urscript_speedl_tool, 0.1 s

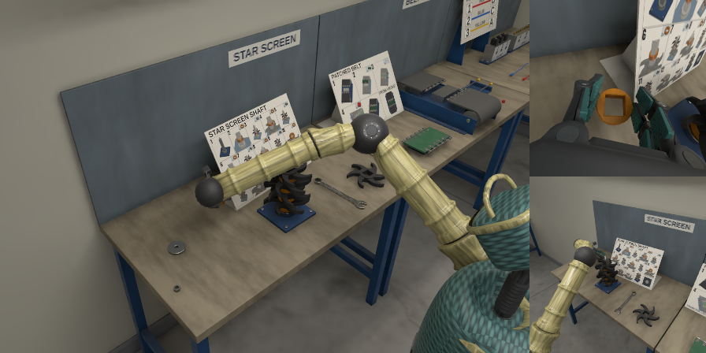R -159 952 1185, -2 63 78, 100 0 3, 56. Base. Camera 1062, 0 60 80, 100 0 0

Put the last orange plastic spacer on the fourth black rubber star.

speedl(in_tool([0.156, 0.142, -0.129, 0.15, 0.13, -0.23]), a=5)
rq_move(149)
set_base([0.000, 0.000, 0.00])
